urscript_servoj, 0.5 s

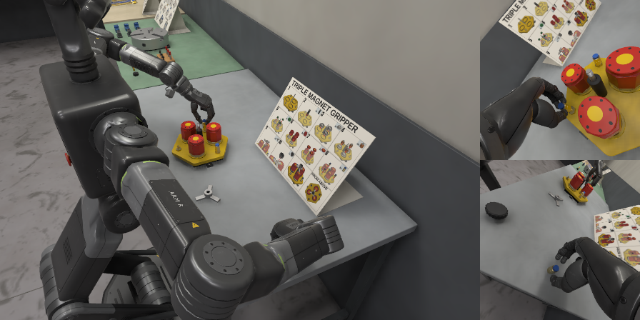R joints 74 91 -99 101 127 -58 -91, 298 -414 863, 0 0 -100, 16 99 0, 34, tips 15 22 124, 23 72 125, 6 71 125, -10 40 66, -21 40 59. L joints 79 73 -99 126 57 -39 26, 387 222 900, 4 -2 -100, -78 62 -4, 8, tips 16 -35 124, 24 -60 125, 6 -56 125, -10 -43 55, -22 -42 51. Torso joints 319. Base. Camera -58 -759 1597, 41 65 -65, 85 -53 0
servoj([1.2860, 1.5953, -1.7225, 1.7676, 2.2126, -1.0101, -1.5886]) # right
rq_move(164) # right
set_thumb([0.015, 0.022, 0.124]) # right
set_index([0.023, 0.072, 0.125]) # right
set_middle([0.006, 0.071, 0.125]) # right
set_ring([-0.010, 0.040, 0.066]) # right
set_little([-0.021, 0.040, 0.059]) # right
servoj([1.3784, 1.2825, -1.7310, 2.2037, 0.9978, -0.6723, 0.4589]) # left
rq_move(233) # left
set_thumb([0.016, -0.035, 0.124]) # left
set_index([0.024, -0.060, 0.125]) # left
set_middle([0.006, -0.056, 0.125]) # left
set_ring([-0.010, -0.043, 0.055]) # left
set_little([-0.022, -0.042, 0.051]) # left
set_torso([0.319])
set_base([0.000, 0.000, 0.0000])

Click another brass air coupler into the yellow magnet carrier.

servoj([1.2630, 1.5766, -1.7380, 1.7492, 2.2231, -0.9790, -1.6166]) # right
rq_move(165) # right
set_middle([0.006, 0.070, 0.125]) # right
servoj([1.3497, 1.2725, -1.7374, 2.1887, 0.9598, -0.6503, 0.4751]) # left
rq_move(255) # left
set_thumb([0.017, -0.053, 0.118]) # left
set_index([0.022, -0.046, 0.120]) # left
set_middle([0.006, -0.049, 0.122]) # left
set_ring([-0.010, -0.043, 0.056]) # left
set_little([-0.021, -0.041, 0.052]) # left
set_base([0.000, 0.000, 0.0003])
